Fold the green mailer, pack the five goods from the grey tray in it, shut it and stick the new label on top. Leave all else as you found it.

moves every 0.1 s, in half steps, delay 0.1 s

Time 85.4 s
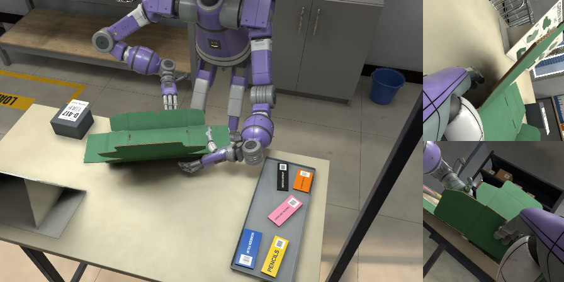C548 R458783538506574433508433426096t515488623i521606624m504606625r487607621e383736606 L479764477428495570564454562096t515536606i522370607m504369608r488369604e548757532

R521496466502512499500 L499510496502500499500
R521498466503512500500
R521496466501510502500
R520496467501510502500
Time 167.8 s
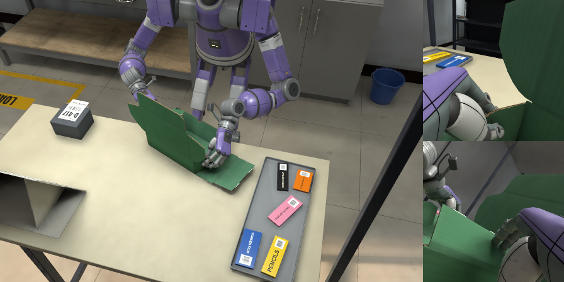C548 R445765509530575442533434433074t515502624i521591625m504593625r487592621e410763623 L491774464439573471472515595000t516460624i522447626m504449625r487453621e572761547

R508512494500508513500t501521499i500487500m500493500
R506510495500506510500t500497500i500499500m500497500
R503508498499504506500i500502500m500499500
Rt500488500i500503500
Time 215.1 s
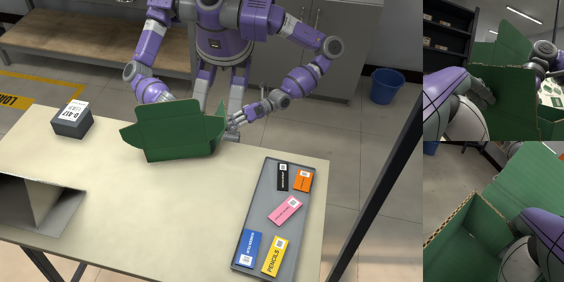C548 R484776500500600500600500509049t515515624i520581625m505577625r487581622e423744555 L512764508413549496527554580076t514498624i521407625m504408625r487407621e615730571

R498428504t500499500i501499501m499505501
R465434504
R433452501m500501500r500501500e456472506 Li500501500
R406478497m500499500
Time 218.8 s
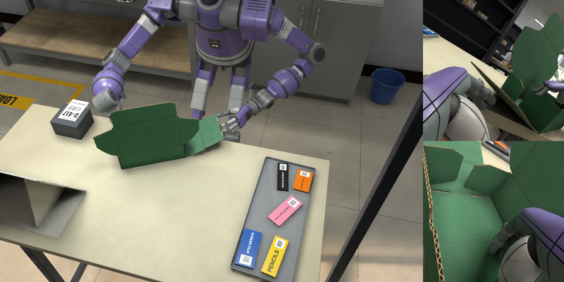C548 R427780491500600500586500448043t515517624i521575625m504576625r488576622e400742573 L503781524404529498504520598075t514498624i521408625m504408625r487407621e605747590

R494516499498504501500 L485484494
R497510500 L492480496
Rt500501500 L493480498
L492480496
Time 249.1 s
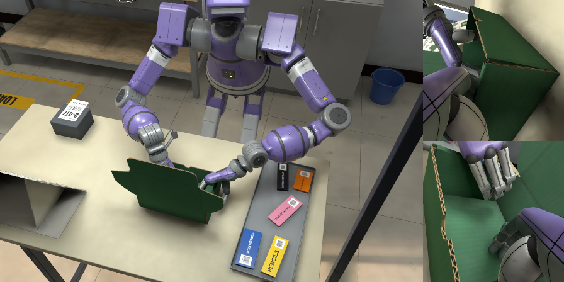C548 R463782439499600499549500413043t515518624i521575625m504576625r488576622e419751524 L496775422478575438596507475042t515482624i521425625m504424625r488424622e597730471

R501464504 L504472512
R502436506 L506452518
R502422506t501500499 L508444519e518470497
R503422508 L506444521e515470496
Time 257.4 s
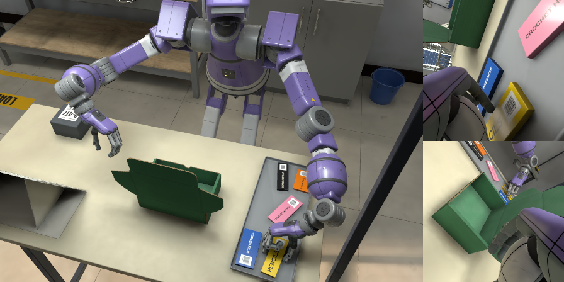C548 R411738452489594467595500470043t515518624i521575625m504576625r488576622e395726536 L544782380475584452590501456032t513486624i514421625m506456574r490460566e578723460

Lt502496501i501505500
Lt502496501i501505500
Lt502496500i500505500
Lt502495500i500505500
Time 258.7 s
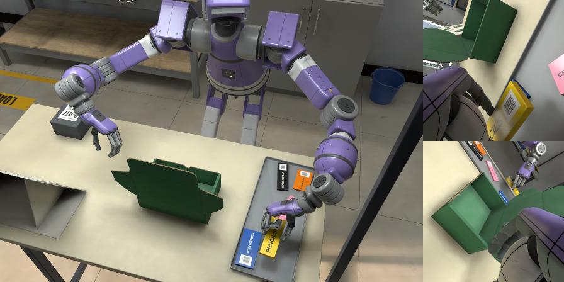C548 R411738452489594467595500470043t515518624i521575625m504576625r488576622e395726536 L541764392478584451592501460025t514482624i515427626m506456568r490460560e603717470

L462458588501494502500t501483497i503517496m500500497e560478542
L450466582501494502500t501480496i502519495m500500497r500499498e539480531
L437472579501494502500t501479495i502521494r500499498e523484520
L427484572501494502500m500499498e508492507
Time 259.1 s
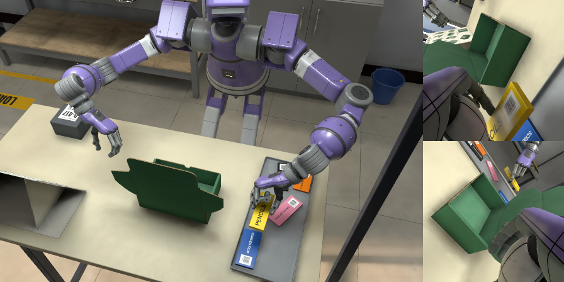C548 R411738452489594467595500470043t515518624i521575625m504576625r488576622e395726536 L533757408480584450593501464024t514481624i515427625m506456565r490459558e611714476

L419492568501496502500t501485497i502514497r500499499e495498494
L415496561501496502500t500490499i502509499e482504483
L413498555501496502500m500499499r499499499e472508476
L410498550r499499499e460510468
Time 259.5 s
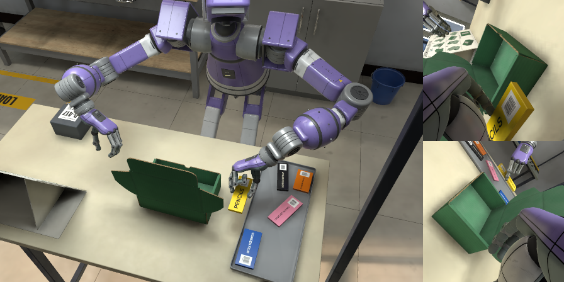C548 R411738452489594467595500470043t515518624i521575625m504576625r488576622e395726536 L517755421482585450595501468026t514482624i515427626m506455563r490458556e610713475

L407500547501498502500i501510498
L404500539
L399500533
L403508525
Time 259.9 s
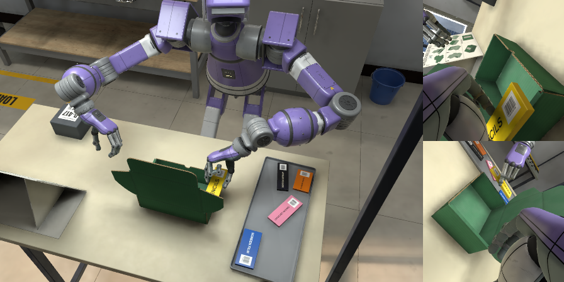C548 R411738452489594467595500470043t515518624i521575625m504576625r488576622e395726536 L494755431482585450595502469026t513482625i515427625m506455562r489457555e596717465

L409516520t501487498i501512498
L436528512t501485497i501514497
L464534505t502483497i502516497
L488524501t502481496i502518496
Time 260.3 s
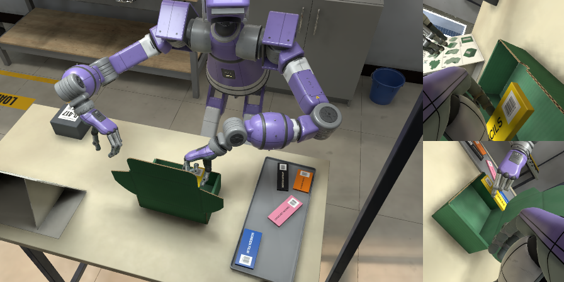C548 R411738452489594467595500470043t515518624i521575625m504576625r488576622e395726536 L481759433482585450595502469026t513481624i515427625m506455562r489457555e585721461

L497510500t501488498i501512498
Lt501490498i501510498
L500500500
L501502502
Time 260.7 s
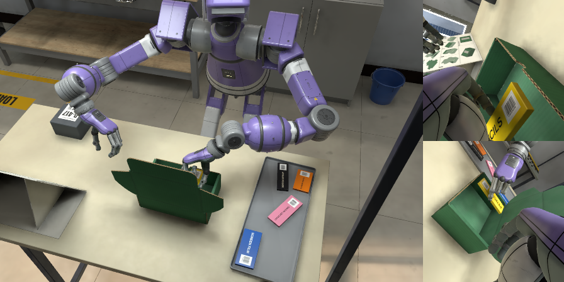C548 R411738452489594467595500470043t515518624i521575625m504576625r488576622e395726536 L480761433482585450595502469026t513482624i515427626m506455562r489457555e584723461

L500514500e501500502
L500530500e500508503
L500548500e499518506
L500560500
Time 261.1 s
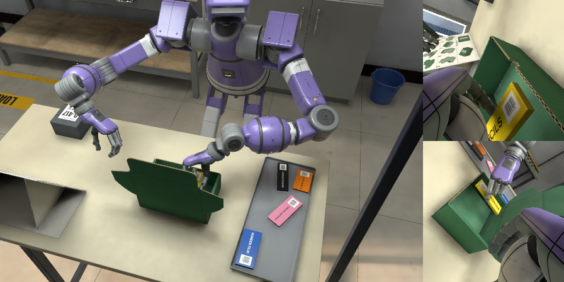C548 R411739452489594467595500470043t515518624i521575625m504576625r488576622e395726536 L480766433482585450595502469026t513482624i516427626m506455562r489457555e584723462

L497564500
L497560500
L499546498
L502532499
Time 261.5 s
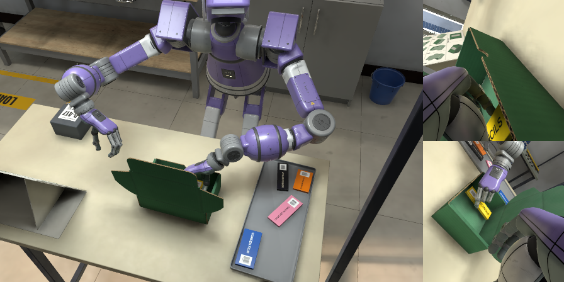C548 R411738452489594467595500470043t515518624i521575625m504576625r488576622e395726536 L480778433482585450595502469026t513482624i516427626m506455562r489457555e583729463

L500518500
L501510502
hold
L500500500
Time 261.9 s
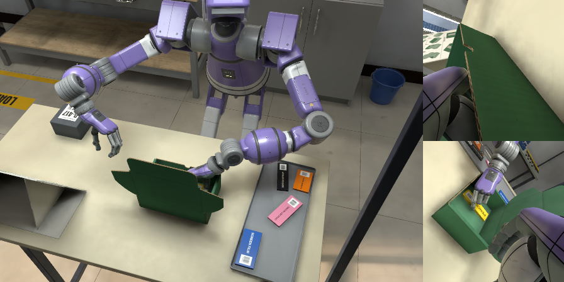C548 R411738452489594467595500470043t515518624i521575625m504576625r488576622e395726536 L480782433481585450595502469026t513482624i516427626m506455562r489457555e582732464

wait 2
Lt501495499i500505499
Lt500499500i500500501
Lt500501500i500499500
Lt500502500i500499500
Lt500502500i500498499
Lt500503500i500497500
Lt501507500i500491500m500501504r500501504
Lt501506500m500502507r500501505
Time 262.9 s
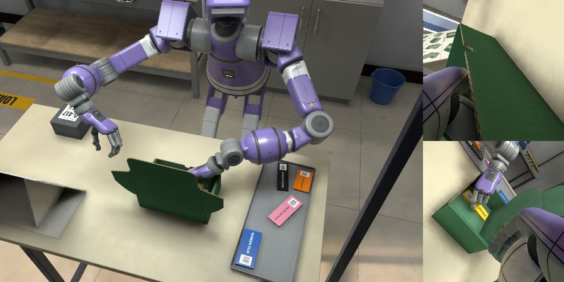C548 R411738452489594467595500470043t515518624i521575625m504576625r488576622e395726536 L480782433482585450595502469034t513487624i515421626m506455563r489457556e582732464

Lm500502508r500501506
Lt501501500m500501507r501501505
Lr501501505
Lm500499503
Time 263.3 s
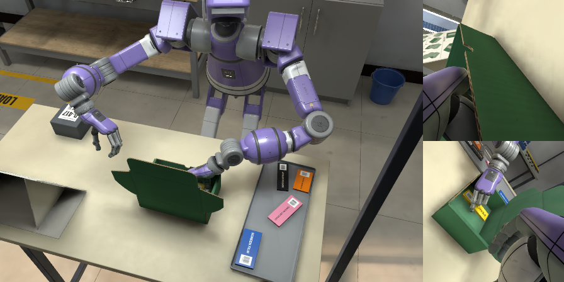C548 R411738452489594467595500470043t515518624i521575625m504576625r488576622e395726536 L480782433482585450595502469039t514491624i515416626m506457572r490459563e582732464

Lr500501502
hold
hold
L501480502
L502454503t502499501
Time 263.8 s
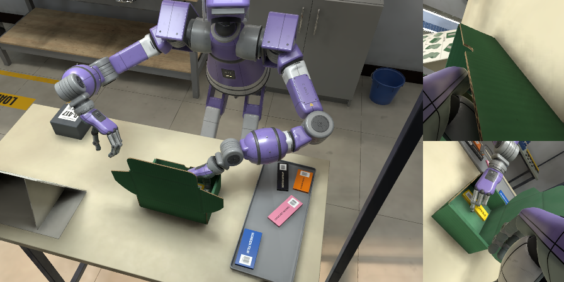C548 R411738452489594467595500470043t515518624i521575625m504576625r488576622e395726536 L480781433482585450595502469040t514491624i515416626m506456574r490460566e582732464

L502426503t501499500
L508410504
L526408498
L548420490502500499500
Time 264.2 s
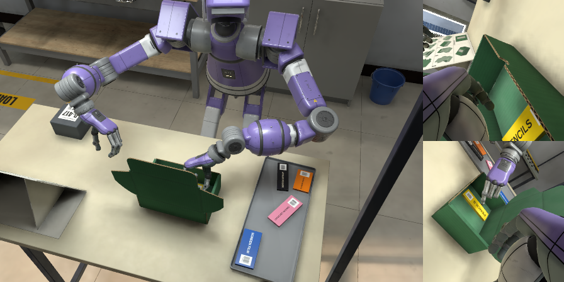C548 R411738452489594467595500470043t515518624i521575625m504576625r488576622e395726536 L481766434481585450595502469039t516490624i515416626m506456574r490460566e584726463

L572446482e561454513
L588468477504500499500
L595490472
L594500468504500499500
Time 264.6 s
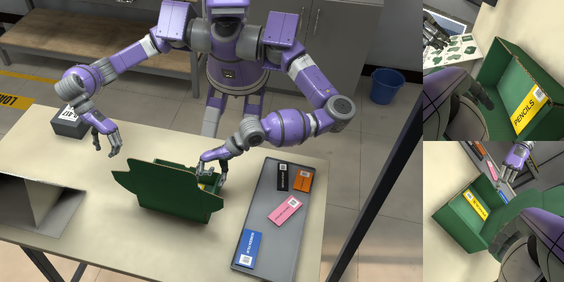C548 R411738452489594467595500470043t515518624i521575625m504576625r488576622e395726536 L497756430482585451595502469039t516490624i515416626m506456574r490460566e596717465

L592508459505498496500
L589510449505498496500
L581514438505500496500
L572518429506500498500
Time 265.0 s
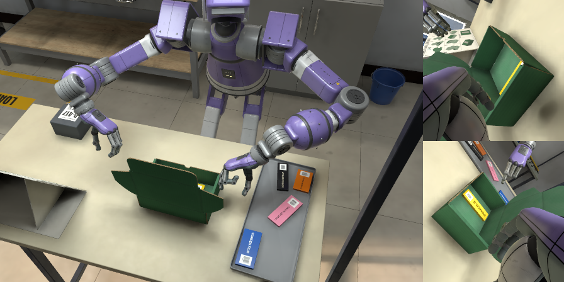C548 R411738452489594467595500470043t515518624i521575625m504576625r488576622e395726536 L515757421484587454595502470039t516490624i515416626m506456574r490460566e607714472

L558520422506500498500
L549524416505500496500e475504481
L538532412505500496500
L526538409505500496500
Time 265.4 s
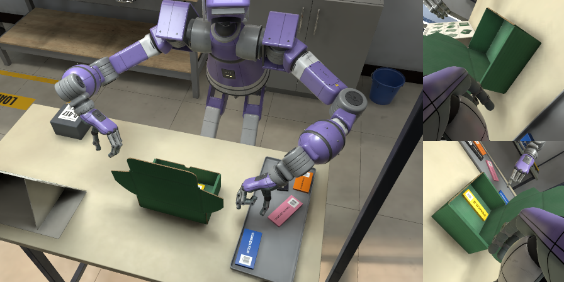C548 R411738452489594467595500470043t515518624i521575625m504576625r488576622e395726536 L527762405485589458595502469039t516490624i515416626m506456574r490460566e606715471

L504548414
L488554419503498498500t500504500i500497500
L479550438t500505500i500495500
L483536458500498497500i500496500
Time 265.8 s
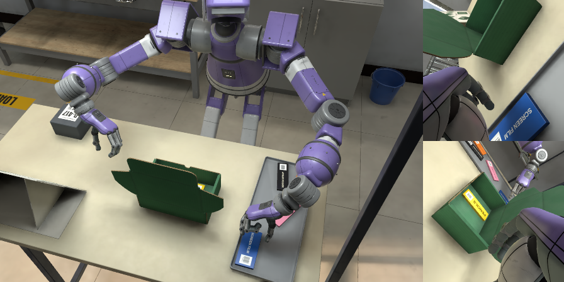C548 R411738452489594467595500470043t515518624i521575625m504576625r488576622e395726536 L528771388485591461595502469041t516492624i515414626m506456574r490460566e591720463

L490518480
L497506492499500498500
hold
hold
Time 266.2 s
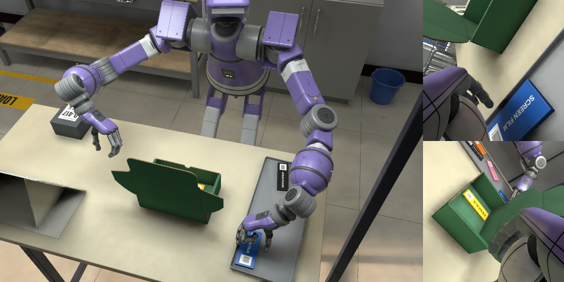C548 R411738452489594467595500470043t515518624i521575625m504576625r488576622e395726536 L526775384486591461595501469046t516494624i515412626m506456574r490460566e581721460

L500510500
L506520501
L506522501
L504518499
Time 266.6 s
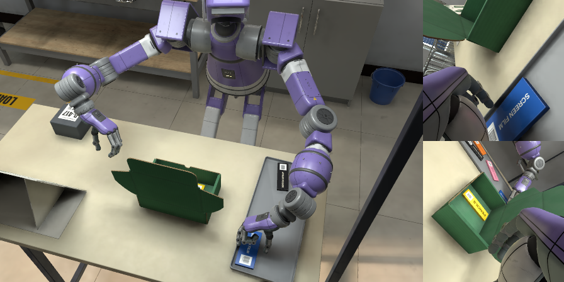C548 R411738452489594467595500470043t515518624i521575625m504576625r488576622e395726536 L527778384486591461595501469046t516494624i515411626m506456574r490460566e581722460

L502512499
L502508499
L502504499
L506504498
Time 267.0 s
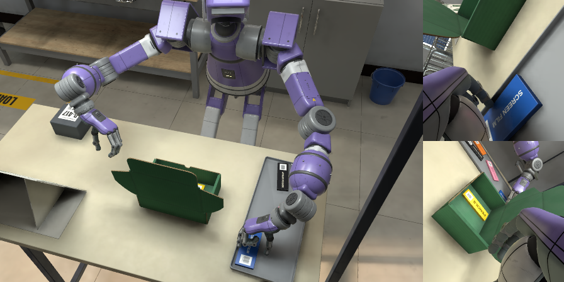C548 R411738452489594467595500470043t515518624i521575625m504576625r488576622e395726536 L527780384486591461595501469046t516494624i515411626m506456574r490460566e580723460

L510502497
L512502496i500501500
L515502496t499501500
L512502496i500502500
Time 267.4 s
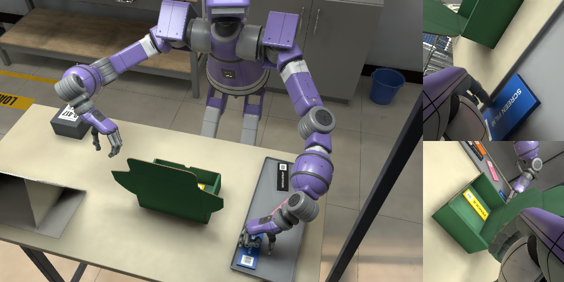C548 R411738452489594467595500470043t515518624i521575625m504576625r488576622e395726536 L529780383486591461595501469047t515495624i515410625m506456574r490460566e580723460

L510502497
L508502497
hold
Li501503500
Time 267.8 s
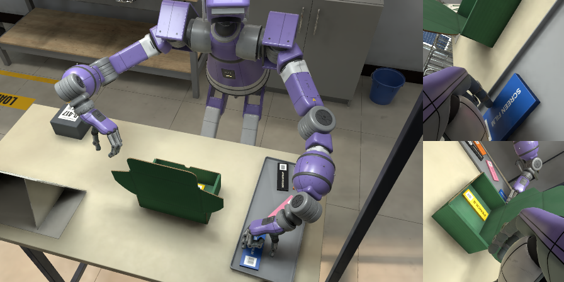C548 R411738452489594467595500470043t515518624i521575625m504576625r488576622e395726536 L531780383486591461595501469047t515496624i514410625m506456574r490460566e580723460

hold
hold
hold
L498498501502498499500
L495496504502496499500
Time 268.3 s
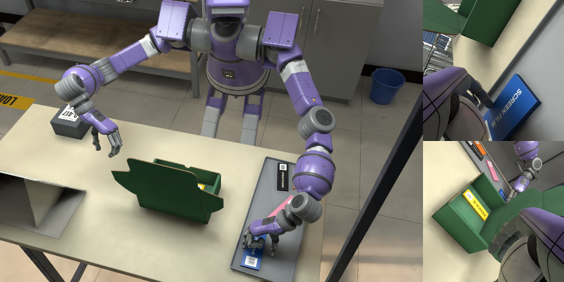C548 R411738452489594467595500470043t515518624i521575625m504576625r488576622e395726536 L531780383486591461595501470047t515496624i515412625m506456574r490460566e580723460

L489496506
L488500507i500500501
L488506504i500499500e503496500
L494510502i500498500e500498500
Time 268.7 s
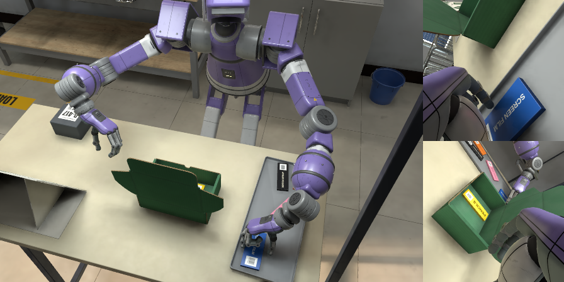C548 R411738452489594467595500470043t515518624i521575625m504576625r488576622e395726536 L529780384487591461596501471046t515496624i515413625m506456574r490460566e581723461

L497508500e498502501
L498508501e497504502
hold
hold
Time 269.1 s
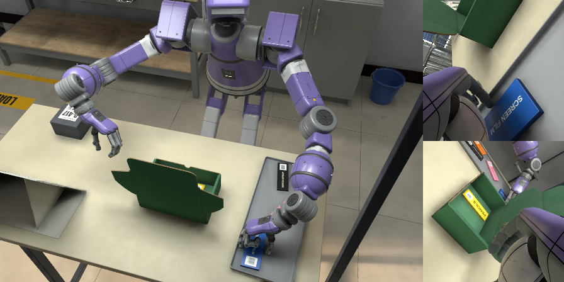C548 R411738452489594467595500470043t515518624i521575625m504576625r488576622e395726536 L528781384487591461596501471047t514496624i515411625m506456574r490460566e581723460

Lt501499500
hold
Lt501496500i500503500
L500502500t501494500i500505500
hold
Lt501494500i500505500
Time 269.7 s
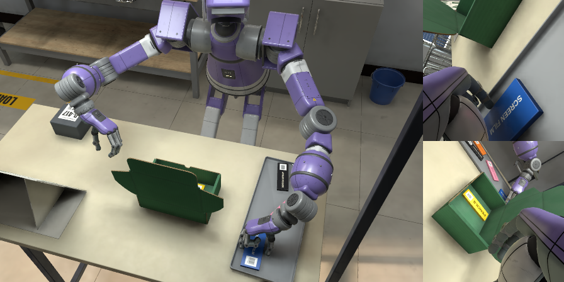C548 R411738452489594467595500470043t515518624i521575625m504576625r488576622e395726536 L529781384487591461596501471043t514493624i515414625m506456574r490460566e581723460

Lt501495500i500505500
Lt501495500i500505500
Lt501495500i500505500
Lt501500500i500501500
Lt502493500i501508499m500500499
L500500500t502485499i502515498m500500497r500500497
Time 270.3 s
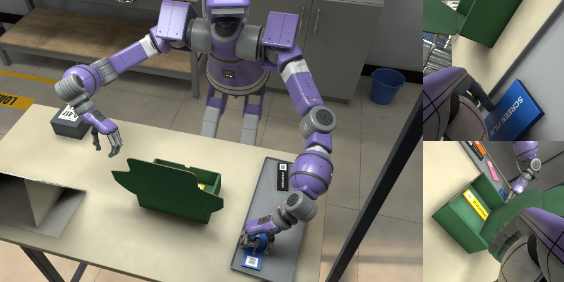C548 R411738452489594467595500470043t515518624i521575625m504576625r488576622e395726536 L528781384487591461596501471037t514489624i515419625m506456574r490460566e581723460

Lt502479498i502520497
Lm500500497r500500497
Lt502477497i501520497m500500497r500500497
Lm500500497
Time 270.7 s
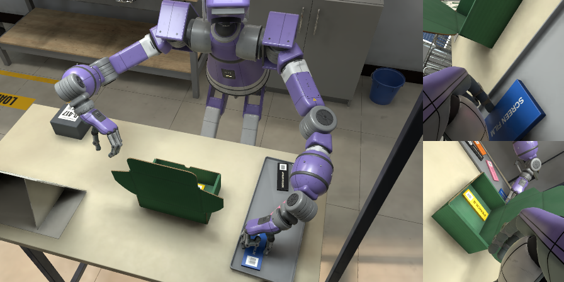C548 R411738452489594467595500470043t515518624i521575625m504576625r488576622e395726536 L529781384487591461596501471035t514488624i515421625m506456570r490460562e581723460

Li502520497m500500497r500500497
hold
L499500498t502478497m500500497r500499497
L499492498
L498484501m500500497r500499498
L501472502
